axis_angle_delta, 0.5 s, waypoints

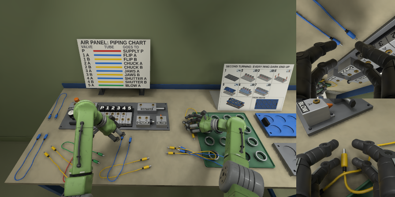R 614 -233 27, 46 71 -53, 84 -54 0, 21, tips 19 -19 147, 18 18 147, -18 19 146, -18 -18 146. L 504 155 97, 21 -30 -93, 82 58 0, 29, tips 18 23 147, 18 -23 147, -18 -23 147, -18 23 146. Base. Head 0 46. Camera 114 0 746, 70 0 -72, 0 -100 0

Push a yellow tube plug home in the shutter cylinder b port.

right position: -0.4 -0.1 -0.2; rotation: -0.15 0.97 0.21 0.2; gripper: 1.1; thumb: 0.0 0.6 0.0; index: 0.0 -0.5 0.0; middle: 0.0 -0.5 0.0; ring: 0.0 0.5 0.0
left position: 0.0 0.0 0.0; gripper: 2.9; thumb: 0.0 0.0 0.0; index: 0.0 0.0 0.0; middle: 0.0 0.0 0.0; ring: 0.0 0.0 0.0
